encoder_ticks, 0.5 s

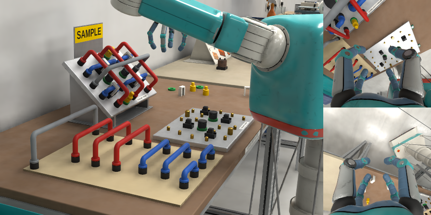R joints 52 88 -38 117 98 -96 -62, 380 -401 154, 0 0 -100, -25 97 0, 46, tips 0 -30 123, 29 0 123, 0 29 123, -30 0 123. L joints 99 80 -73 113 -67 96 10, 397 298 254, 0 -1 -100, 70 -71 0, 70, tips 0 42 123, 41 0 123, 0 -42 123, -41 0 123. Torso joints 437. Base. Camera -862 1079 477, 82 -50 -27, -51 -86 3
2636,3049,1612,3376,3164,955,1342,46,0,-30,123,29,0,123,0,29,123,-30,0,123,3169,2959,1219,3330,1287,3139,2164,70,0,42,123,41,0,123,0,-42,123,-41,0,123,437,0,0,2048

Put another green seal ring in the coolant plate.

2635,3049,1612,3375,3164,955,1341,46,0,-30,123,29,0,123,0,29,123,-29,0,123,3169,2958,1218,3329,1287,3140,2165,70,0,41,124,42,0,123,0,-42,123,-42,0,123,437,-5,-8,2165
